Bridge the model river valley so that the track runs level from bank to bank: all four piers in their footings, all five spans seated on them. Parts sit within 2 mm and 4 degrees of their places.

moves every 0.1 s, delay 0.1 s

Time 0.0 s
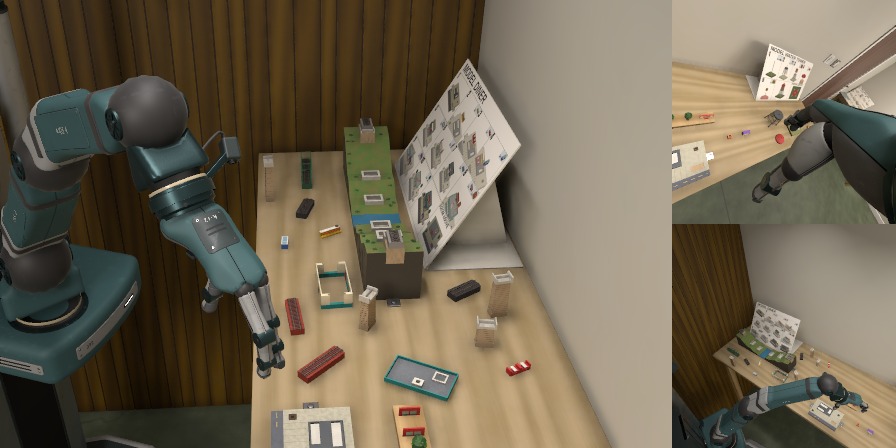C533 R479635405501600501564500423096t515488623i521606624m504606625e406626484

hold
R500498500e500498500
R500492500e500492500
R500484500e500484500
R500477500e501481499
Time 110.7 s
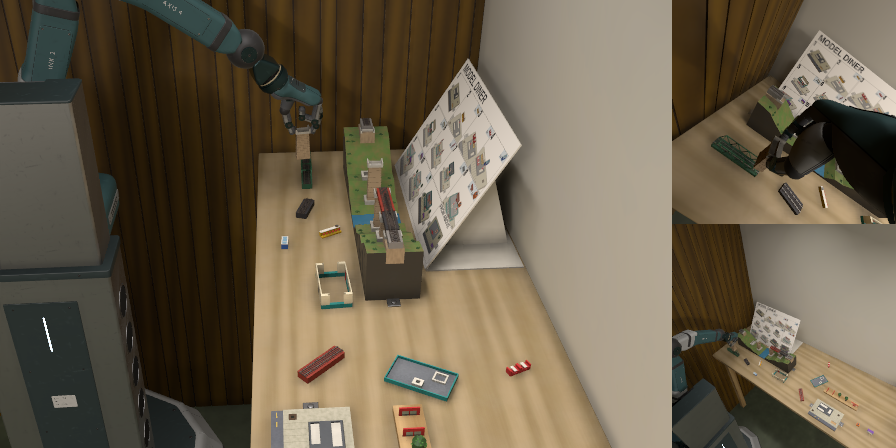C533 R484685631498598518599500511017t516524624i516566625m507545563e386589590

hold
R514499497500502500500
R529499493500504500500
R540500490501505500500
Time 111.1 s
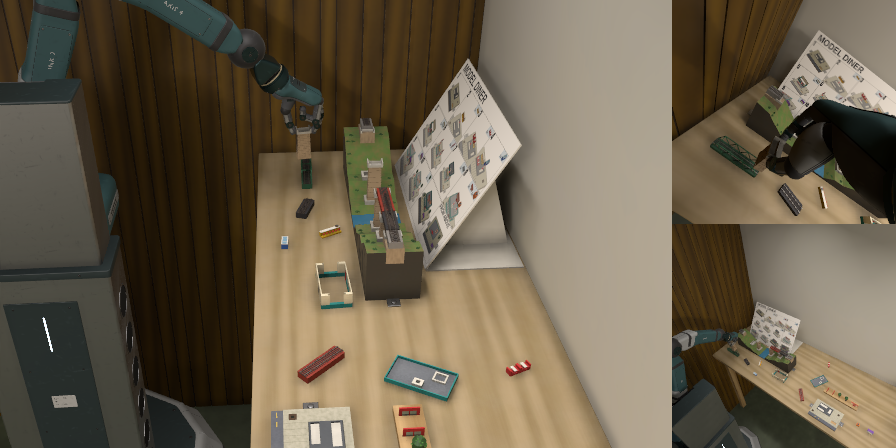C533 R486685631499598518600500510017t516524624i516566625m507545563e387589590

R545499488501506500500
R548498486501506500500
R548499485500505500500
R542500487500504499500
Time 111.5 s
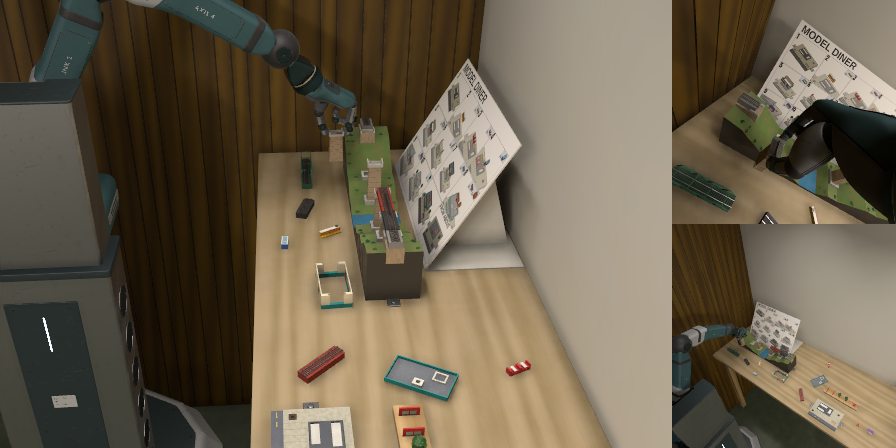C533 R505685627499598519600501501017t516524624i516566625m507545563e401595592

R535501489501504499500
R523505492
R513509495500501499500
R505508498
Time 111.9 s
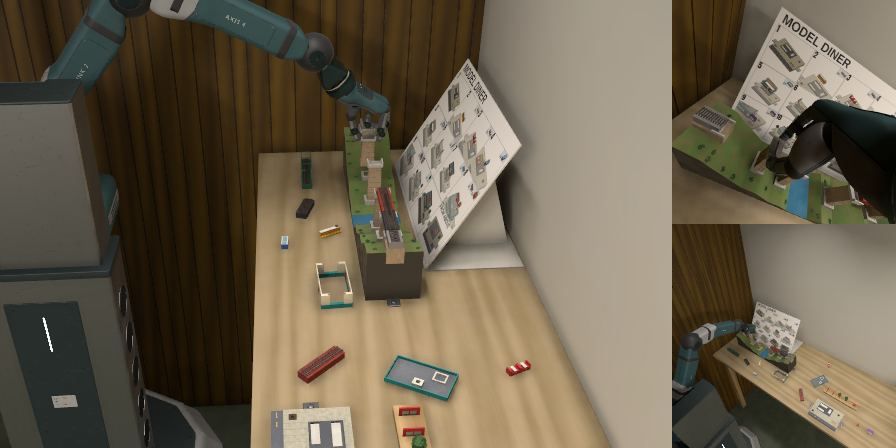C533 R520686623500598519600501496017t516524624i516566625m507545563e412601593

R501505499
hold
hold
hold
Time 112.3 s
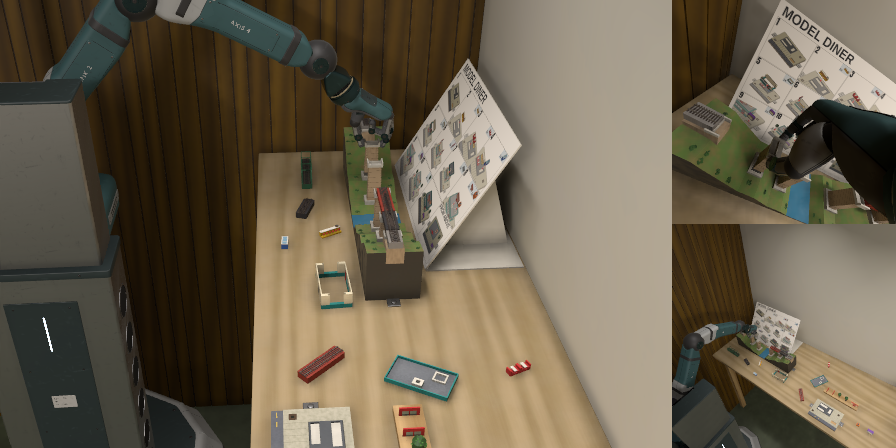C533 R522688622501598519600500496017t516524624i516566625m507545563e413602593

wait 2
R500501500
R500503500501501500500
R499504499
R499504499
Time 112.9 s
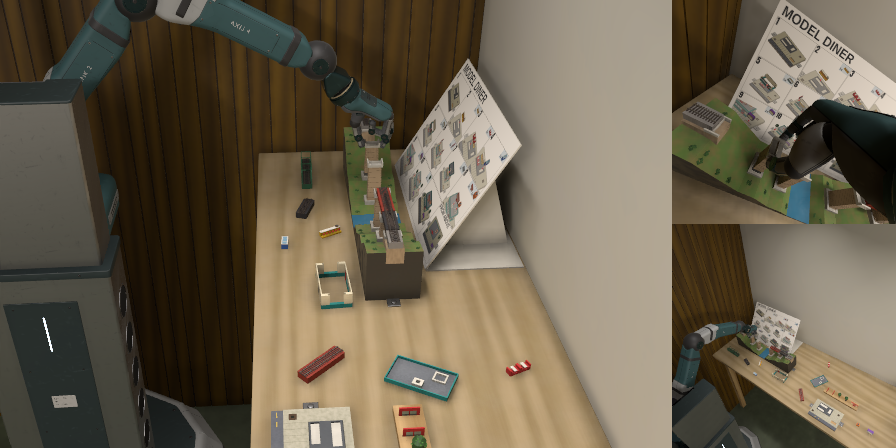C533 R522689622501598520600500495017t516524624i516566625m507545563e413602593

R500504500
R500505500
R500505501
R499505501
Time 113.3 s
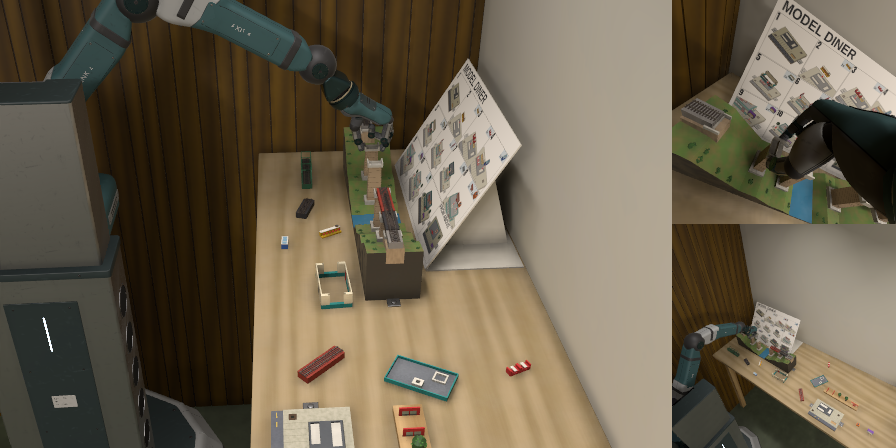C533 R522691622501598520600500495017t516524624i516566625m507545563e414603593

R499504501
R500502501
hold
hold
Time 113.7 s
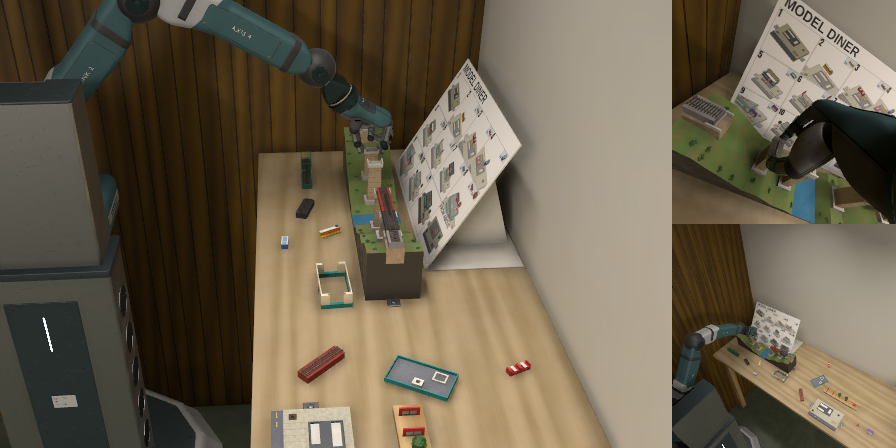C533 R522692622501598520600500495017t516524624i516566625m507545563e414603593

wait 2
R500500500t500505499i500495499
R500499500t500499500i500499500
Rt500498500i500502500
R499497500t500496500i500504500
R498488499t500490500i500512500m500499503
R494481496i500512500m500499506
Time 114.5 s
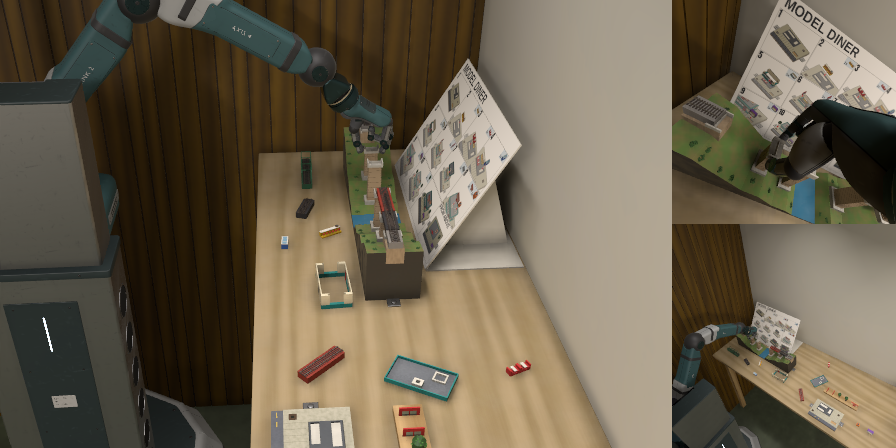C533 R522692622501598520600500495020t515522624i516569625m507545563e414603593

R481484487499501500500t500494500i500508500
R467491479m499500506
R459495475498501500500m499500506
R456499474498501501500
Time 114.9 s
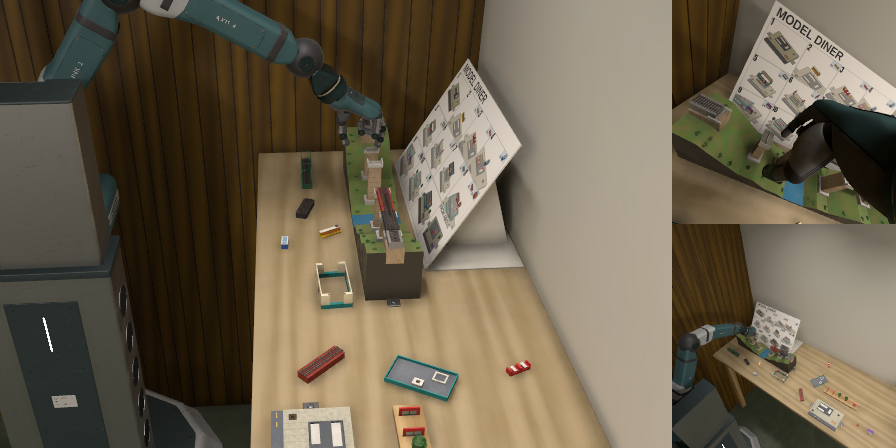C533 R514686617502598519600500494033t515513624i515580625m507544569e406597590

R456506474498502501500
R457513475
R464524481498501501500
R473534487
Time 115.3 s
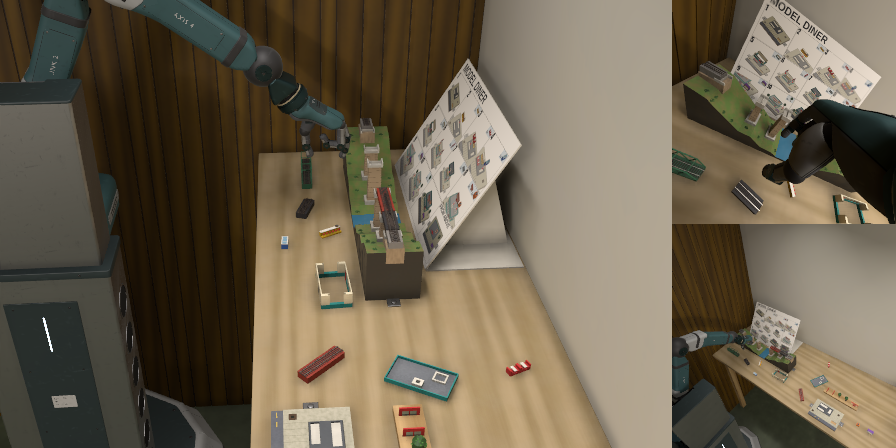C533 R495688606502599517600499492034t515513624i515580625m506544574e391590586

R482540493499500501500
R490540498499499501500
R496532501
R499523503500499500500
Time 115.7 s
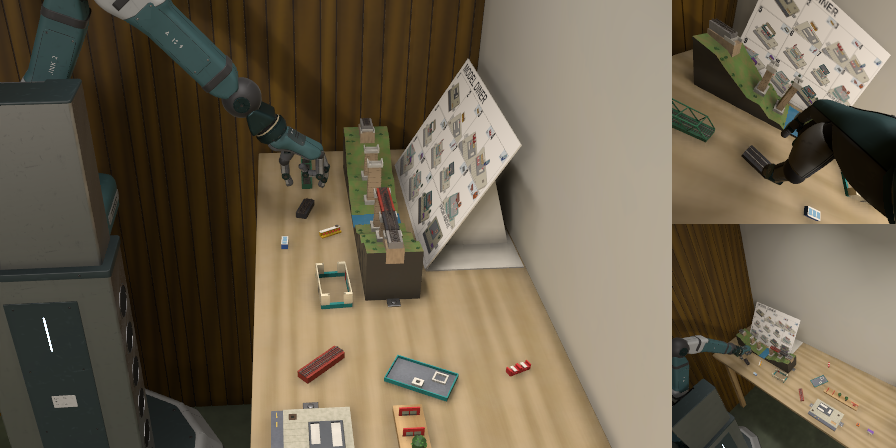C533 R486704602501599515600500492034t515513624i515580625m506544574e394591586

R500512502
hold
R500500500
hold
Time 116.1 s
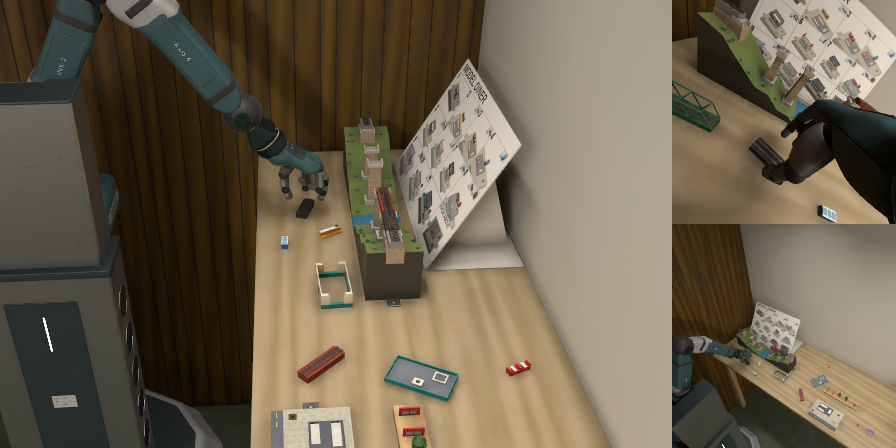C533 R486710603501599515600500493034t515513624i515580625m506544574e398593586

hold
R500508501t500505500i500495500
R501516502
R501517502t500505500
R500513502t500503500i500497500
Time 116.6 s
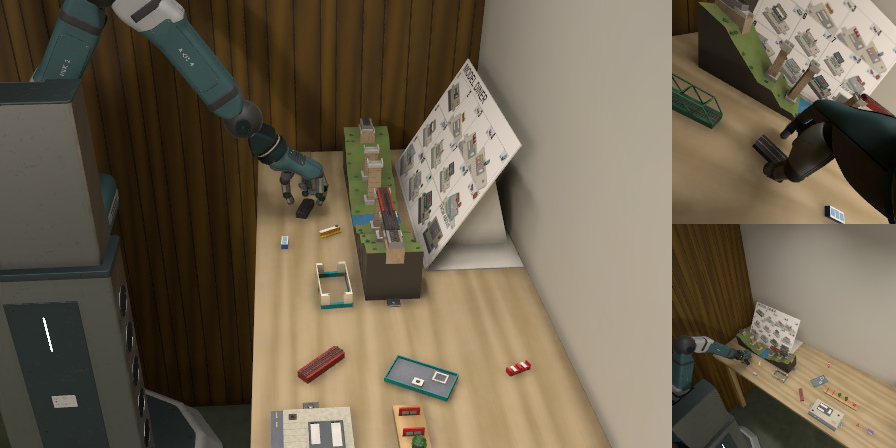C533 R486715604501599515600500493028t515517624i515576625m506544574e401594587

R499507501i500499500
Rt500503500i500496500
Rt499500500i499500500
hold
Rt500499500i500502500
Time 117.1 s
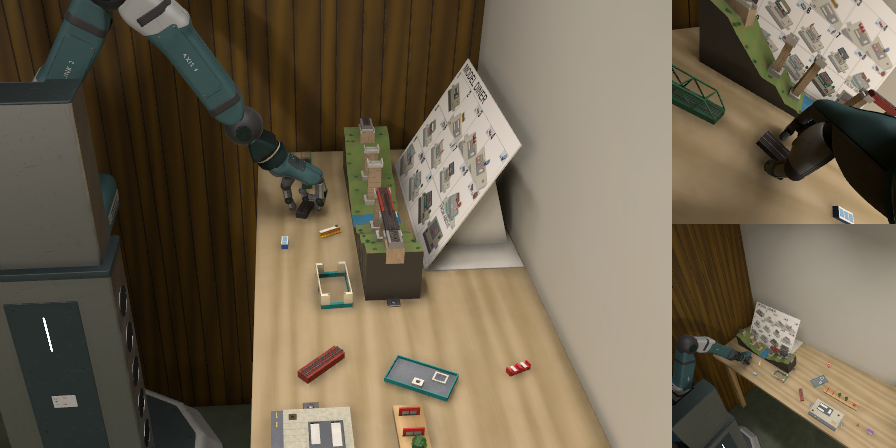C533 R486717604501599515600500493024t515519624i515574625m506544574e404596587

Ri500501500
hold
hold
R500501500
R501502500
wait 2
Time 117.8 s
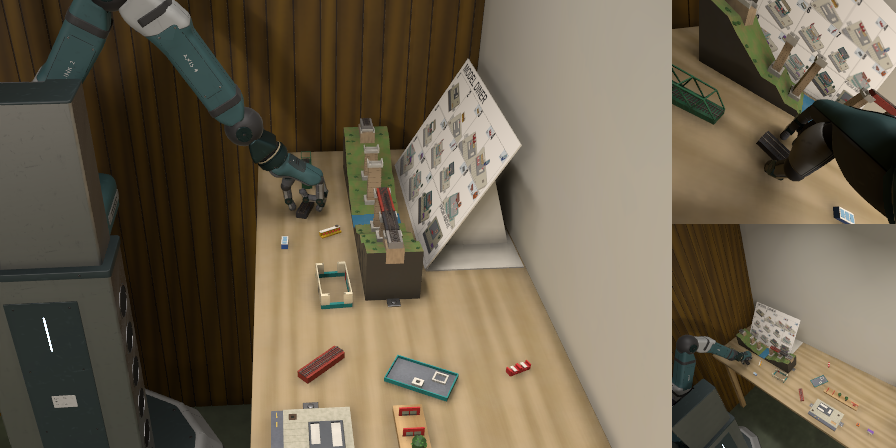C533 R487718604501599515600500493025t515519624i515575625m506544574e404596587

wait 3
Rt500505500i500495500
hold
Rt500505500i500495500
Rt500504500i500495500
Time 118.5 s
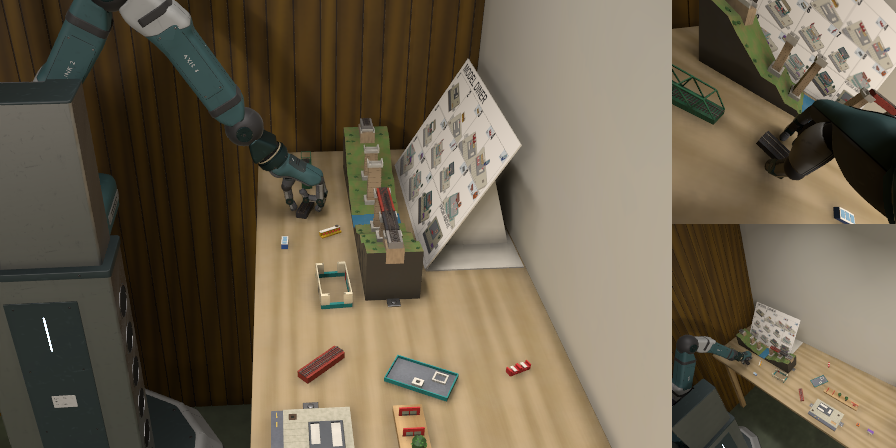C533 R487718604501599515600500493021t515522624i515572625m506544574e404596587

Rt500504500i500495500
Rt500504500i500495500
Rt500504500i500495500
Rt500504500i500495500
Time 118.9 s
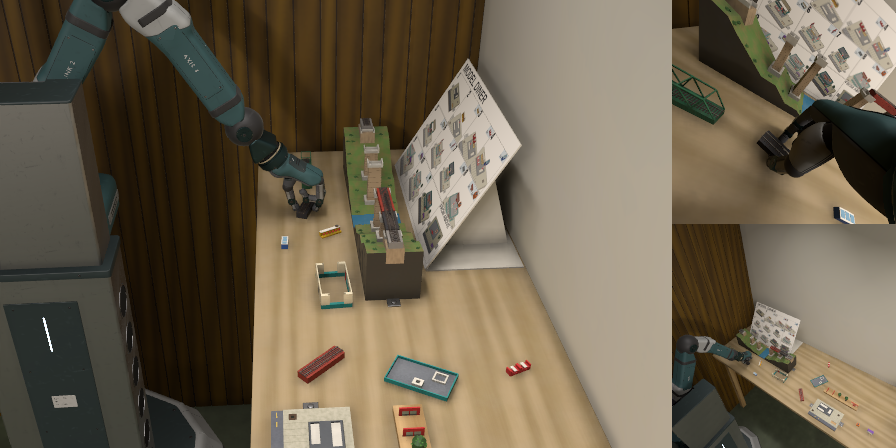C533 R487718604501599515600500493013t515527624i516566626m506544574e404596587

Rt500501500i500498500
Rt500504498i500495498
Rt500509497i501491497m500500497
Rt500511497i501490497
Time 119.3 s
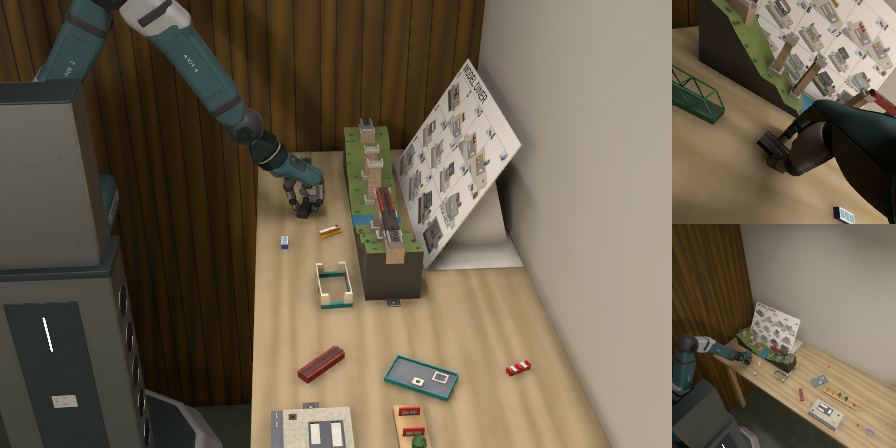C533 R487718604501599515600500493012t515527625i515564626m506544574e404596587

Rt501510498m500500497
Rm500500497
Rm500500497
R500499500m500500497
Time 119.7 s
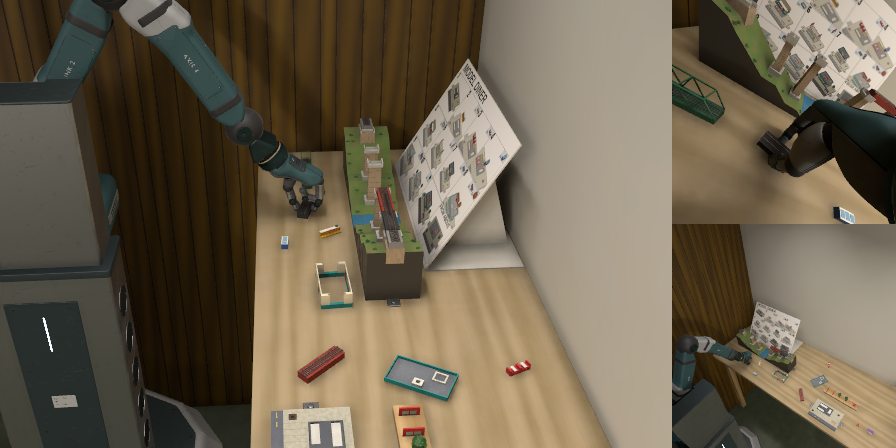C533 R487718604501599515600500493010t515529624i515563625m506544570e404596587

R500492500
R500480501m500500497
R501465501
R502453501500500500500
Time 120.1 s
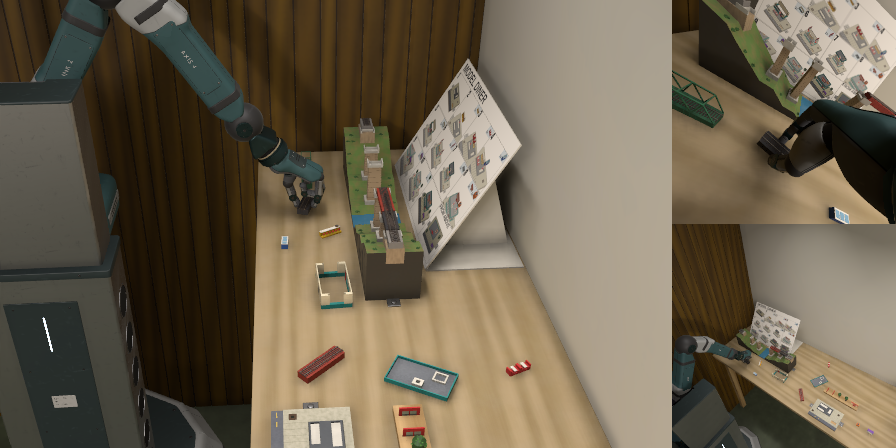C533 R487712604501599516600500493010t515529624i515563625m506544566e398593587

R506449502499499500500m500500497
R512450504498497500500
R522456507497496501500
R533463510496494501500
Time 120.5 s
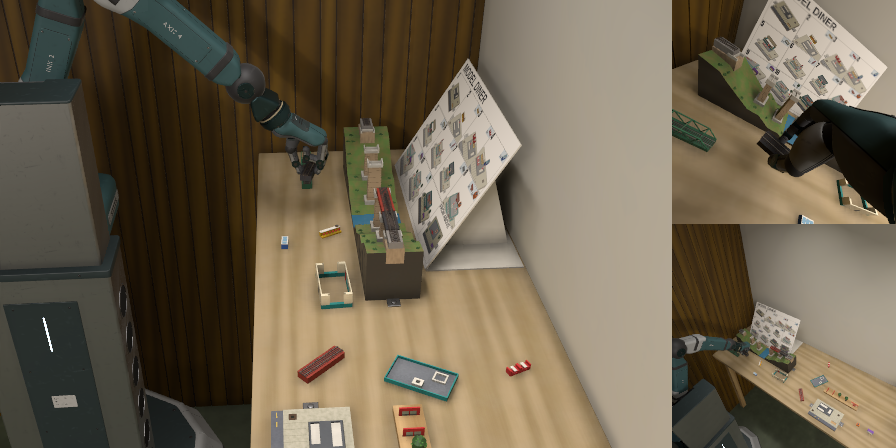C533 R489693605501599514600499495010t515529624i515563625m506544564e389590586

R543473514495492501500
R550486517494490500500
R549495517495490500500
R544499515495492500500
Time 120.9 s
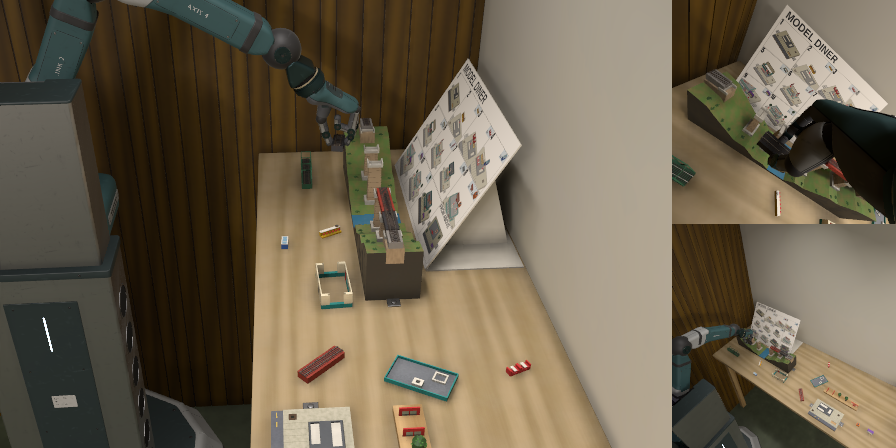C533 R507681611498600507600501507010t515529624i515563625m506544563e399593588

R534503512497494499500
R522509508498496499500
R511511504499498499500
R504508501
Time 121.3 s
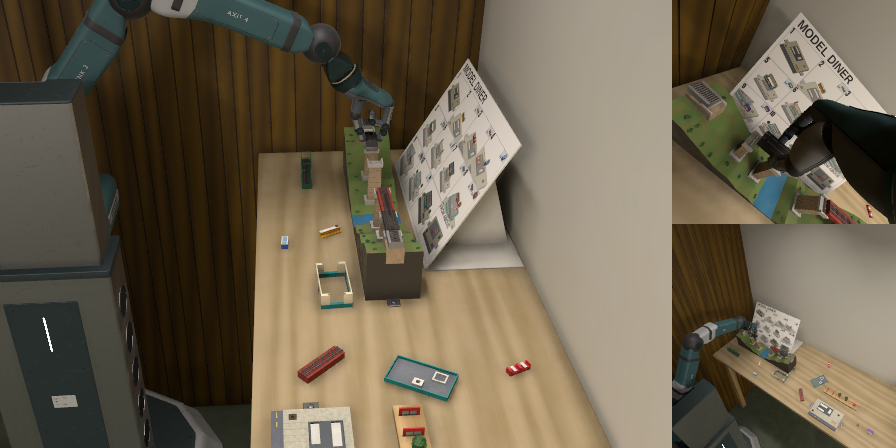C533 R521682616497600501599502516010t515529624i515563625m506544563e412601591

R500504500500500499500
hold
hold
hold
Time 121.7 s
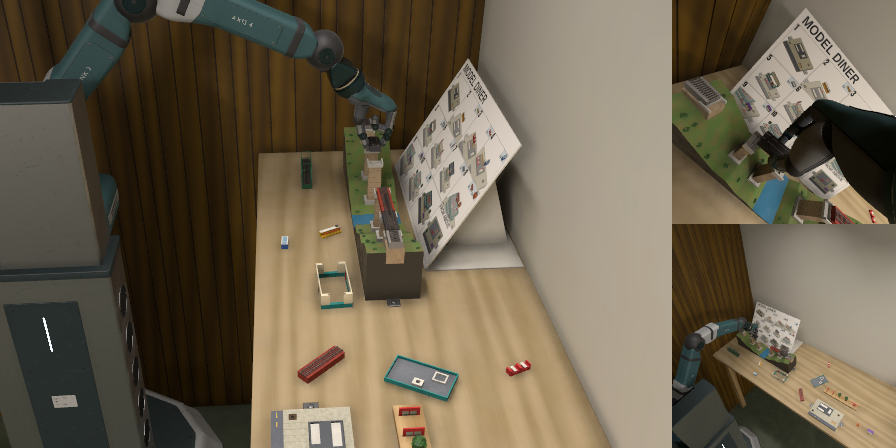C533 R522685616498600501599502517010t515529624i515563625m506544563e414602591

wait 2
R500501500499499499500
R499503499498497499500
R498505499498497499500
R498505499
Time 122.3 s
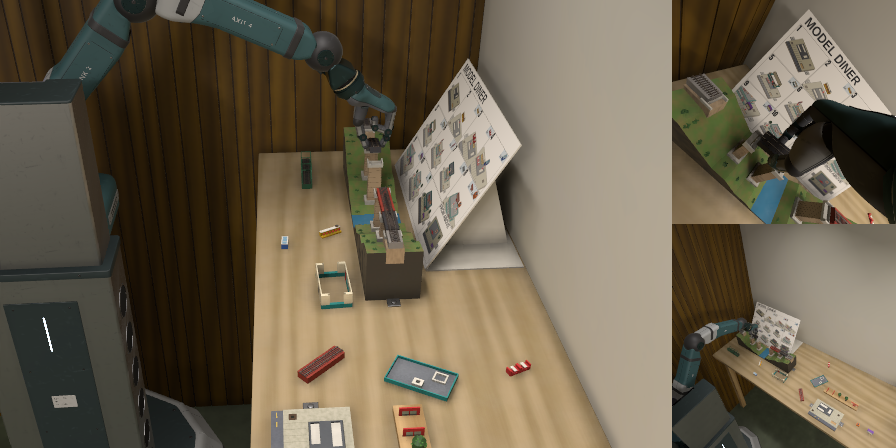C533 R522685616499600499598501520010t515529624i515563625m506544563e413602591

R499505499
R500505500
R501506500
R501506500
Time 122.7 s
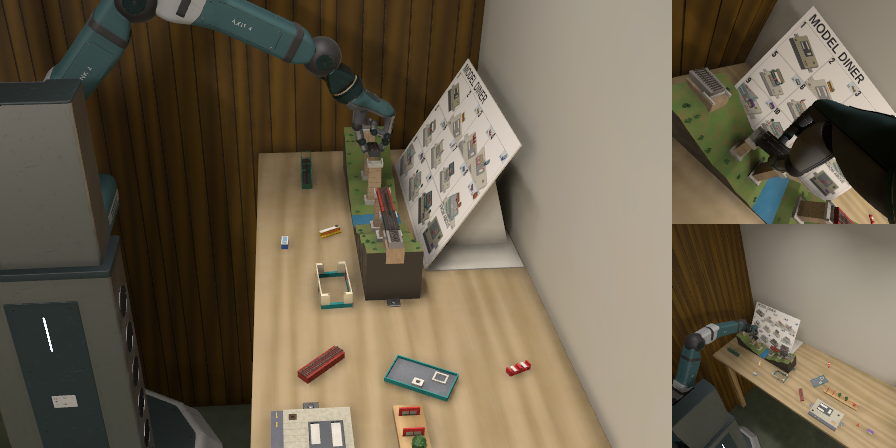C533 R522688615500600499598501520010t515529624i515563625m506544563e414602591

R500505499
R499504500
hold
R500501500
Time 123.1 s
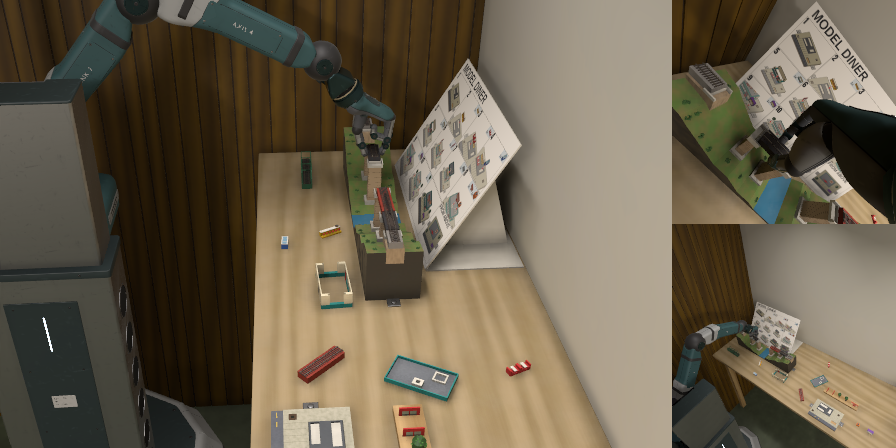C533 R522690615500600499598500520010t515529624i515563625m506544563e414603592

hold
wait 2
R500499500t501507498i501493498m500501500
R500498499t500502500i500498500m500501500
R500497499t500499500i500501500m500499500
